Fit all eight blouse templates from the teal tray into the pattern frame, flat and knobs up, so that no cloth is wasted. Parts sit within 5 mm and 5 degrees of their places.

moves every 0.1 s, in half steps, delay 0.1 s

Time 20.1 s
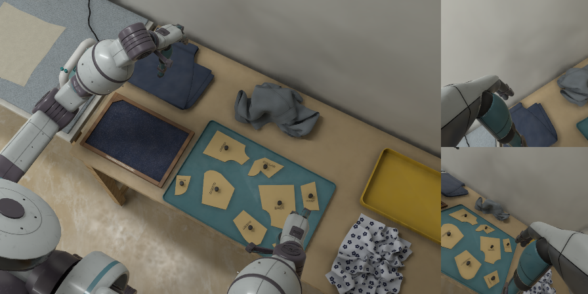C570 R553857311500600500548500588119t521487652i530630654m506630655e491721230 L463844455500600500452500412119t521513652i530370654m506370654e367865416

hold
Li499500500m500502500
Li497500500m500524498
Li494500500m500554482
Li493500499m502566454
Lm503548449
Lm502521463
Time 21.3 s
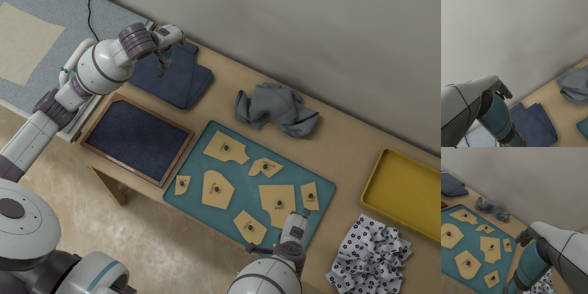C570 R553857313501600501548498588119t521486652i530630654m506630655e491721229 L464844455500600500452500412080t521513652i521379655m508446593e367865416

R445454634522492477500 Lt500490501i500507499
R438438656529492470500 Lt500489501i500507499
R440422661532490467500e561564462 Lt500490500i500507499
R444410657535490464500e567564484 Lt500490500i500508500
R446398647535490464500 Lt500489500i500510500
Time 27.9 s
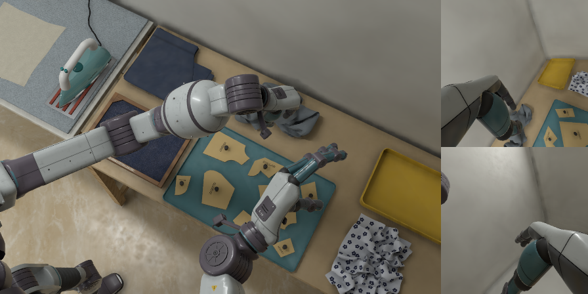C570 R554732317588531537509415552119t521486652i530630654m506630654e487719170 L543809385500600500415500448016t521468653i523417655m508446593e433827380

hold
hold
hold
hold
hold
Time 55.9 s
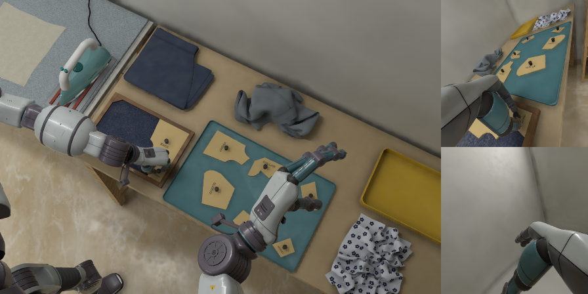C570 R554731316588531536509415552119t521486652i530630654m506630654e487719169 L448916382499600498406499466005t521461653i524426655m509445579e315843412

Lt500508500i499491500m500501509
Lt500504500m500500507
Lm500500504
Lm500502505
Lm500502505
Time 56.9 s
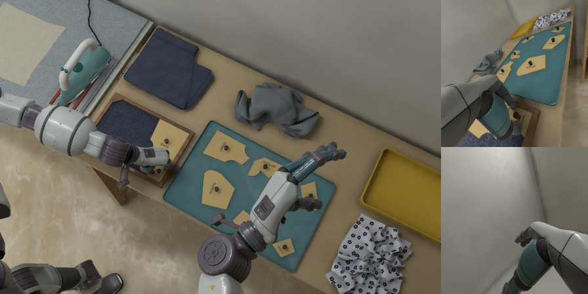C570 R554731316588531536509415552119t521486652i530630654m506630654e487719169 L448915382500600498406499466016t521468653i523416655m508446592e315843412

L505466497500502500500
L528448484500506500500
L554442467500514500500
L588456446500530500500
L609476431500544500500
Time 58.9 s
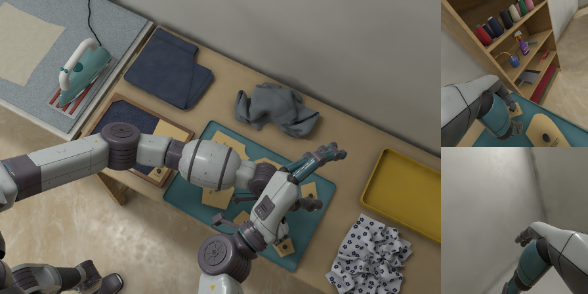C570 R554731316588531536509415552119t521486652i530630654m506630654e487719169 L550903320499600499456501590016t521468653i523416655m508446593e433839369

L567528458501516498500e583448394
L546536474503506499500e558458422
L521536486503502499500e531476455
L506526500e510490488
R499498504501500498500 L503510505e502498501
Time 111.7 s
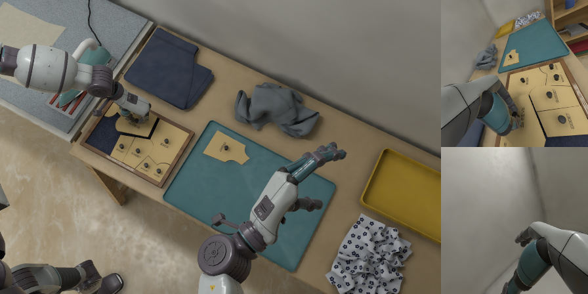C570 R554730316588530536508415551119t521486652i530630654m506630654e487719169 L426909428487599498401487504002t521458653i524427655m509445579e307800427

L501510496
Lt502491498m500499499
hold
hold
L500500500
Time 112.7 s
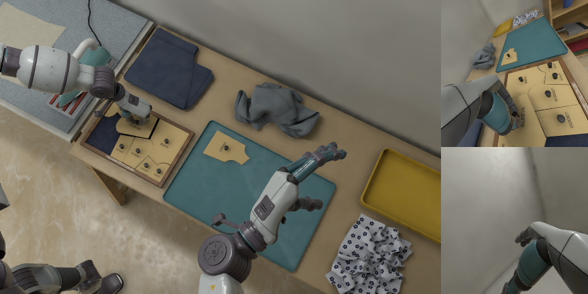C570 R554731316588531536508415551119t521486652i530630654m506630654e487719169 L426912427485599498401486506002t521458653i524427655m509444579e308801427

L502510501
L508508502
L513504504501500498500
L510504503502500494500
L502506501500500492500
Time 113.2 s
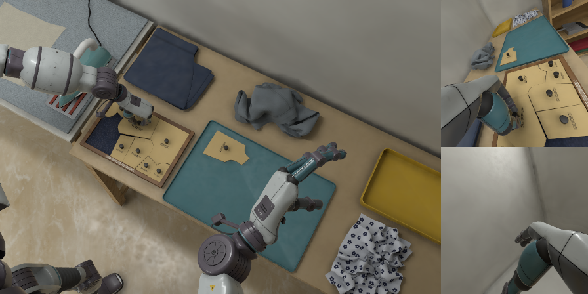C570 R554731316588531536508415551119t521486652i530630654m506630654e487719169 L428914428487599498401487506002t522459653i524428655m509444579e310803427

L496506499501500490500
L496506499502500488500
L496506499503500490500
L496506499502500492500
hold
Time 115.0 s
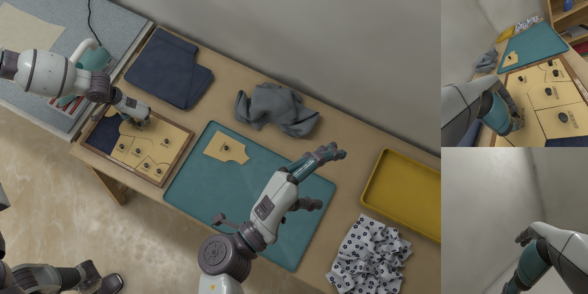C570 R554731317588531536508415551119t521486652i530630654m506630654e487719169 L427914427496600500400496506009t521463654i524423655m509444579e306801426

L540442487499508497500t500503499m500502510
L574452479498524499500t500501500m500501506
L605468472498540499500m500499504e585534518
L619484466498550499500m500500503e610546517
L621492466499552497500t500499500m500500503e620550510
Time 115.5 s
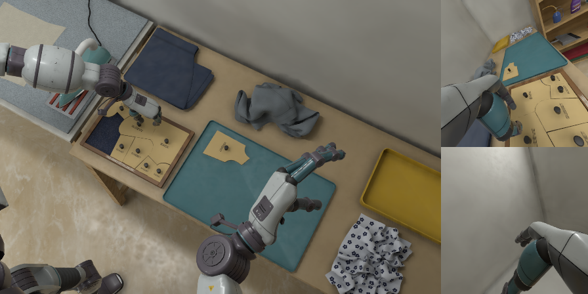C570 R553730316588531536508415551119t521486652i530630654m506630654e487719169 L444903422497600500404497527017t521468653i523416655m509445589e320806429

L619496466499552497500
L618496465499552497500m500500502
L615498466499552497500
L616500469501552496500
L620502472501552498500e653532472
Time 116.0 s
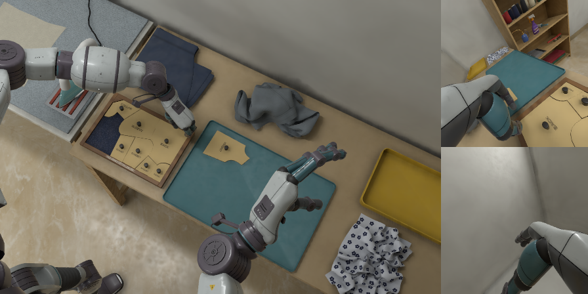C570 R554731316588531536509415551119t521486652i530630654m506630654e487719170 L474902414500600499426500567016t521468653i523416655m509445593e354819427

L618506470500552500500e662524462
L616508469502548501500e664518450
L608514470502542501500e655514439
L587524475502528501500e623512442
L560536481502514501500e586514451
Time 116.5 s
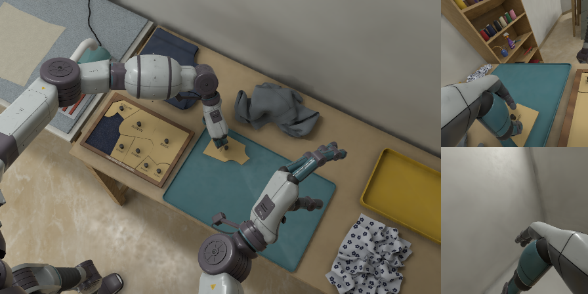C570 R554730316588531536509415551119t521486652i530630654m506630654e487719169 L504904406500600498460502592016t521468653i523416655m509445593e394824415

L530540490e543514469
L511528499e515510484
L499518502
hold
hold
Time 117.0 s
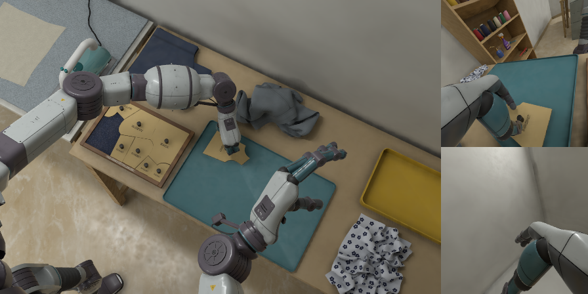C570 R554730317588531536508415551119t521486652i530630654m506630654e487719169 L509912404500600499464501593016t521468653i523416655m509445593e400827410

hold
hold
hold
hold
hold
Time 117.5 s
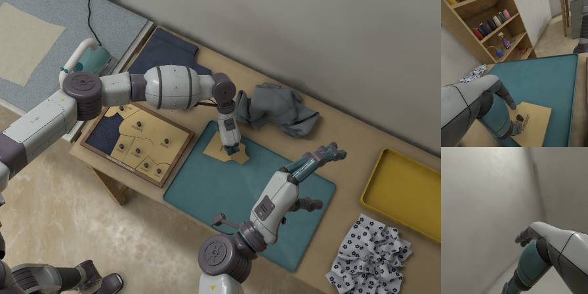C570 R554731316588531536508415551119t521486652i530630654m506630654e487719169 L509912404500600499463501593016t521468653i523416655m509445593e400827410

hold
L500512500t500497500i500503500
L502524501t500496500i500505500
L500530500t500496500i500505500
L501522498t500496500i501505500
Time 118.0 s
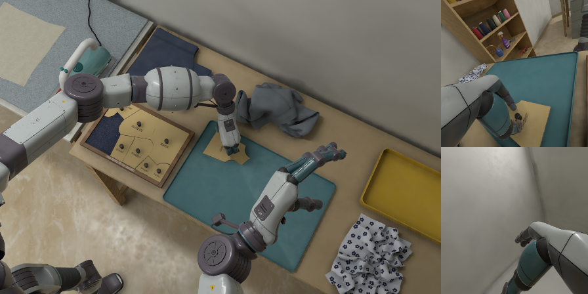C570 R554731316588531536508415551119t521486652i530630654m506630654e487719169 L509915405500600499463501593010t522464653i523420655m509445593e401829408

L500512500t500497500i501505500
Lt500497500i501505500
L500500500t499497500i500505500
Lt499496500i500505500
Lt500496500i500501500
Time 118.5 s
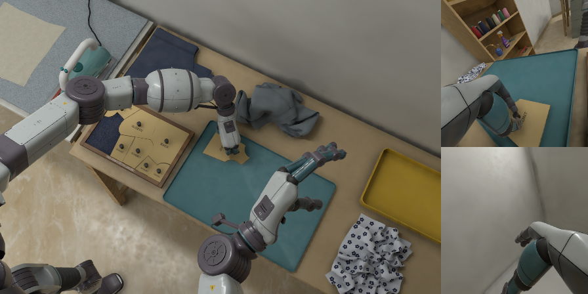C570 R554730316588530536508415551119t521486652i530630654m506630654e487719169 L509917404500600499463501593003t521460653i524427655m509445593e401830408

Lt501498499i501503499m500500499
Lt501495498i501506497m500500497
Lt501492498i501510497m500501496
Lt501492498m500500496
Lm500500496
Lt501492498m500500496
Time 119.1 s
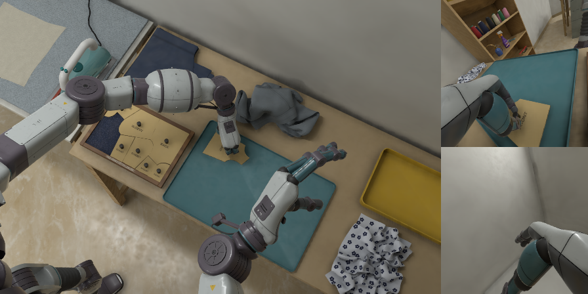C570 R554731316588531536508415551119t521486652i530630654m506630654e487719169 L510917405500600499463501593002t521459653i524428655m509446588e401830408

L500498500m500500496
L500484500
L496464499500498500500m500500496
L483438501501494498500
L461428505500486500500m500500496
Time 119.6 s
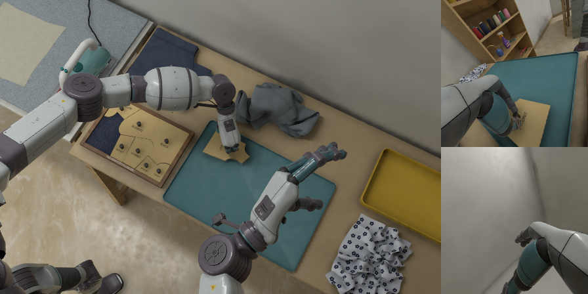C570 R554731316588531536508415551119t521486652i530630654m506630654e487719169 L509910404500600500462500592002t521460653i524428655m509445582e397827411

L426442509500470500500e377488560
L394466511498452499500m500499498
L376488514498442499500
L376492516498440499500
L376498516498442499500
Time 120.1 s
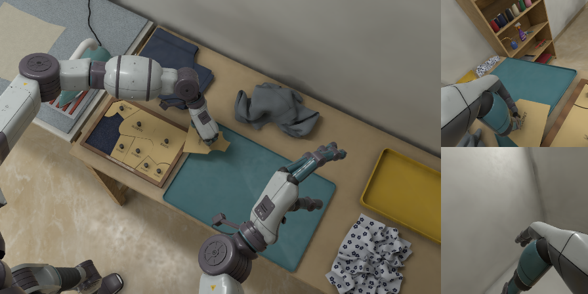C570 R553730317588530537508415551119t521486652i530630654m506630654e487719169 L484901407500600501429499570002t521460653i524428655m509445579e359823426

L376502516496442499500
L376500516496442499500
L377498519498442499500
L376500520500442500500
L376502520498442499500
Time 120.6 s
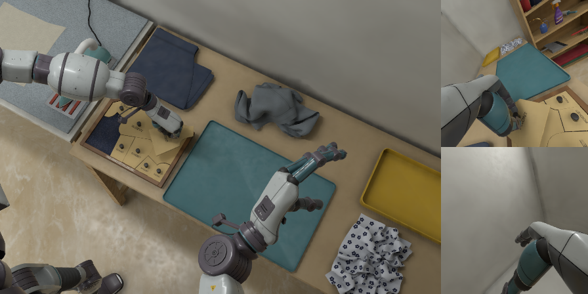C570 R554730316588530537508415551119t521486652i530630654m506630654e487719169 L452901412500600501403500525002t521460653i524428655m509445579e320810428

L381502518499444497500
L390502516499448496500
L398500512497450495500
L398502512497448495500
L395504514497450495500
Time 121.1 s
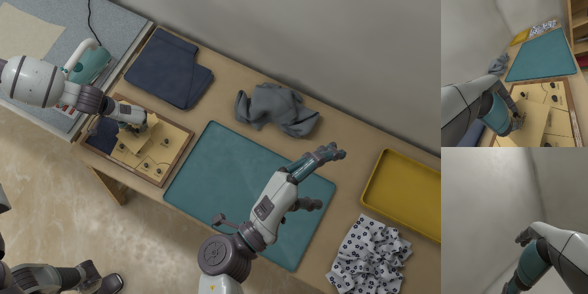C570 R554731316588530537508415551119t521486652i530630654m506630654e487719169 L423902416504600500403504478002t521460653i524428655m509445579e295795423

L389510514497458495500
L393514515498470493500
L409524516498484493500
L433530513
L462532507
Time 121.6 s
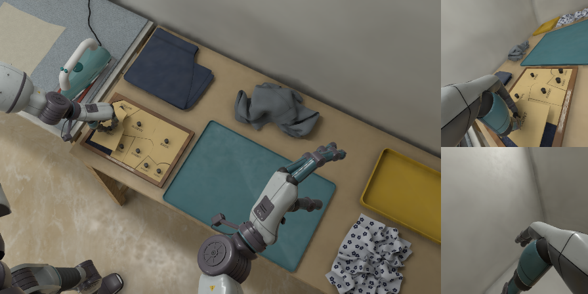C570 R554730316588530536508415551119t521486652i530630654m506630654e487719169 L399906419509600499410508457002t521460653i524428655m509445579e284780418

L484524504
hold
hold
hold
hold
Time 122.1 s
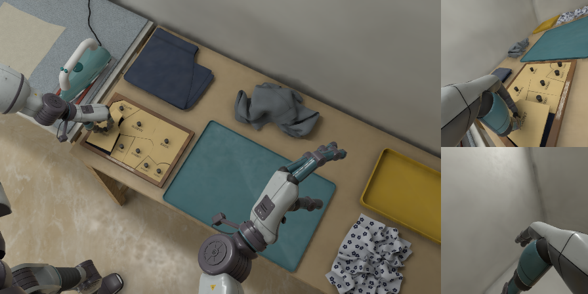C570 R554731316588531536508415551119t521486652i530630654m506630654e487719169 L397909420509600499410508457002t521460653i524428655m509445579e284780419

L500506500501506498500
L500510500501512496500
L500508500
L500502500
hold
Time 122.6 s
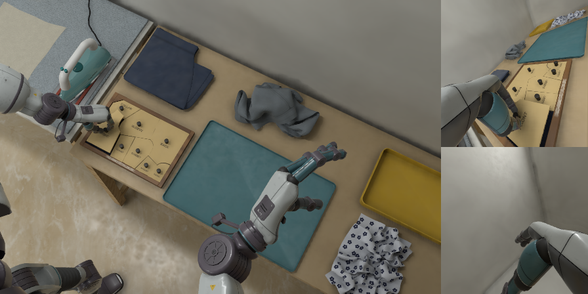C570 R554731317588531536508415551119t521486652i530630654m506630654e487719169 L397911419511599499408509461002t521460653i524428655m509445579e284781419

hold
hold
hold
hold
L500506500
L498510499498502499500
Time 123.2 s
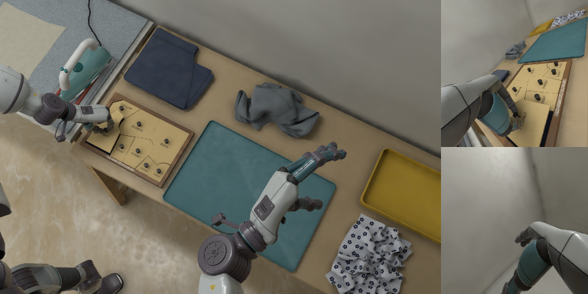C570 R554731316588531536508415551119t521486652i530630654m506630654e487719169 L397911419511599499408509461002t521460653i524428655m509445579e284781419

L498512499
L497510501
L492508498
L486504498
L490500497
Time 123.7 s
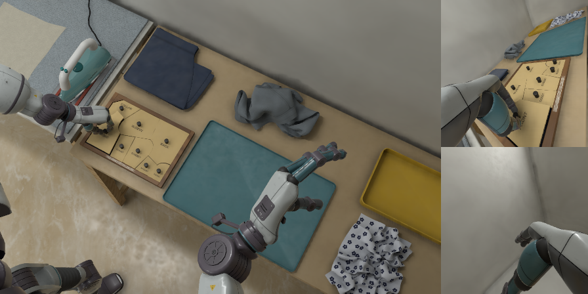C570 R554731317588531536508415551119t521486652i530630654m506630654e487719169 L396913419511599498408509462002t521460653i524428655m509445579e284782419

L499500497
L503504499501500504500
L504506499501500511500
L504506499500500513500
L504506499499500510500
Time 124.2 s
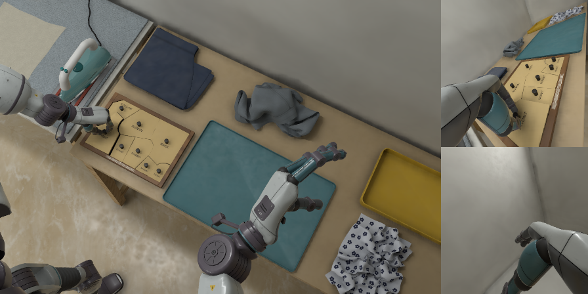C570 R554731316588531536508415551119t521486652i530630654m506630654e487719169 L396914419505600499408504462002t521459653i524428655m509445579e285783419

L503506499500500508500
L503506499500500508500
hold
hold
hold
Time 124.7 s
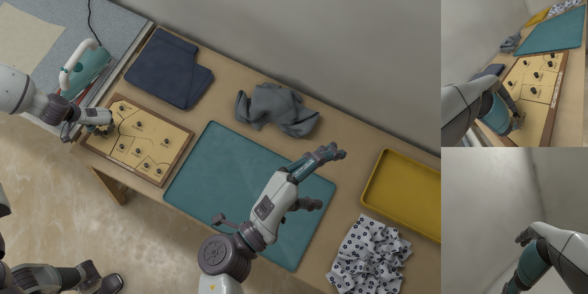C570 R554731316588531536508415551119t521486652i530630654m506630654e487719169 L396916419500600498407499462002t521459653i524428655m509445579e286785420

L500500500
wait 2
Lt501496499i501504499
L500502500t500501500i500501500
Li500499500
hold
Lt500501500i500499500
Li500499500
Lt500505500i499495500m500500501
Lt500508500i498489499m500501506
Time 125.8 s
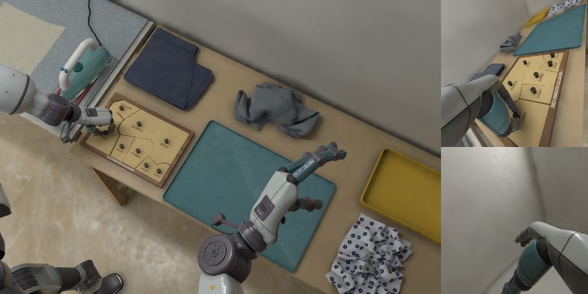C570 R554731316588531536508415551119t521486652i530630654m506630654e487719169 L396916419500600498407499462006t521462653i524426655m509445579e286785420

Lt500511500i498487499m500501505
Lt500509500i499489500m500501509
Lt500505500
Lt500501500i500498500m499500507
hold
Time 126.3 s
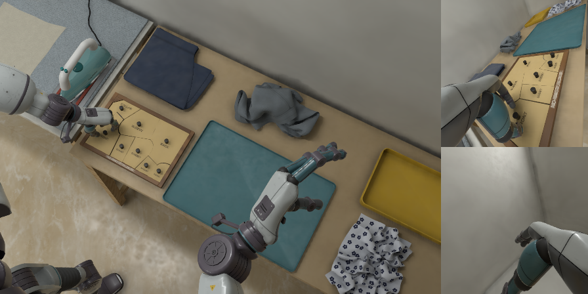C570 R554731316588531536508415551119t521486652i530630654m506630654e487719169 L396916419500600498407499462024t521473653i522411655m509446589e286785420

hold
hold
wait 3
L500490500
L499474502
L499448502
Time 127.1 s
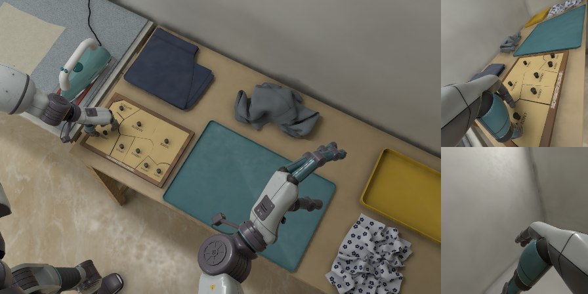C570 R554731317588531536508415551119t521486652i530630654m506630654e487719169 L396914419500600498408499462024t521473653i522411654m508446592e286783419

L499418497
L494394494502500501500e467428477
L483380488
L474386482
L474402484
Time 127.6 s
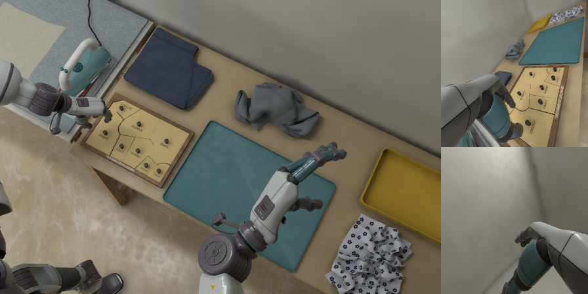C570 R554730316588530536508415551119t521486652i530630654m506630654e487719169 L393888417500600500408500462024t521473653i522411654m508446592e277764413

L479428487500500500500
L486454491
L493474496
L498490499500500500500
hold
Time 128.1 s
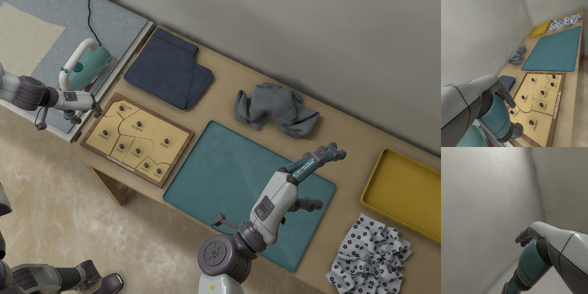C570 R554731316588531536508415551119t521486652i530630654m506630654e487719169 L390876415500600500408500462024t521473653i522411654m508446592e273753408

hold
hold
hold
hold
hold
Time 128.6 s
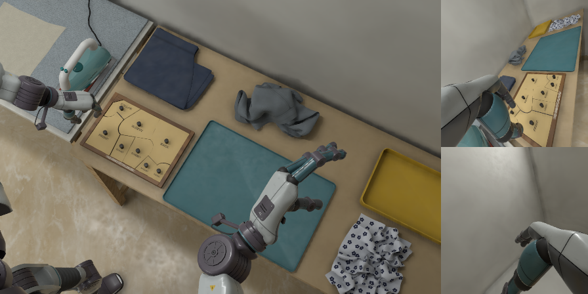C570 R554730316588530536508415551119t521486652i530630654m506630654e487719169 L390876415500600500408500462024t521473653i522411654m508446592e273753408

hold
hold
hold
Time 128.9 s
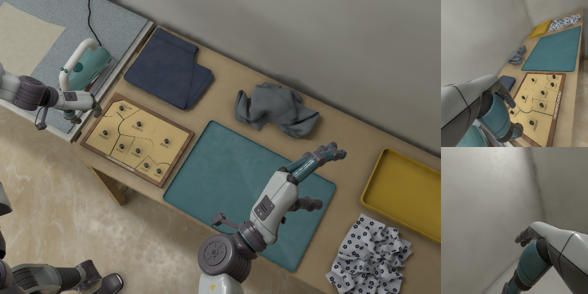C570 R554731316588531536508415551119t521486652i530630654m506630654e487719169 L390876415500600500408500462024t521473653i522411654m508446592e274753408

hold
hold
hold
hold
hold
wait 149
done
